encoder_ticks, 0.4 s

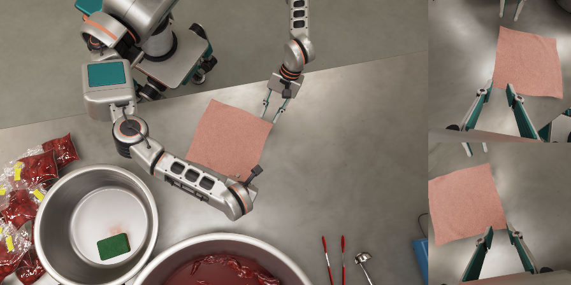R joints 134 40 -114 49 -86 113 -126, 741 -395 65, -4 37 -93, 99 11 0, 37. L joints 117 1 -77 64 -109 89 -45, 691 -144 65, 7 -49 -87, -99 -15 1, 37. Torso joints 130. Camera 749 -587 1219, -14 21 -97, 83 55 0
3577,2501,749,2605,1065,3337,610,37,3382,2056,1167,2771,810,3061,1537,37,130

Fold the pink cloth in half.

3571,2485,745,2577,1064,3350,572,37,3380,2054,1166,2763,810,3057,1529,37,130
